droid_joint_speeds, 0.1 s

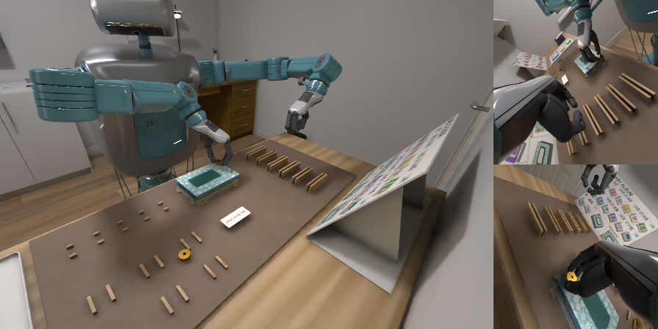R joints 115 13 -101 124 55 -75 91, 429 46 861, 0 0 -100, 88 47 0, 16, tips 14 30 124, 25 61 125, 7 62 125. L joints 112 50 -88 76 126 -81 -64, 572 257 942, 0 0 -100, -1 100 0, 2, tips 18 -35 106, 18 -59 108, 6 -44 74. Torso joints 174. Base. Camera 932 -350 1230, -59 62 -52, 71 70 4

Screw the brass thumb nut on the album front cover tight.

[-0.04, -0.32, 0.08, -0.14, 0.14, -0.67, 0.79, 0.98, 0.007, 0.023, -0.010, -0.002, -0.022, -0.006, -0.004, -0.015, -0.010, 0.00, -0.02, 0.00, -0.02, 0.00, -0.01, 0.00, 0.98, 0.000, 0.000, 0.000, 0.000, 0.000, 0.000, 0.000, 0.000, 0.000, -0.002, 0.000, 0.000, 0.00]
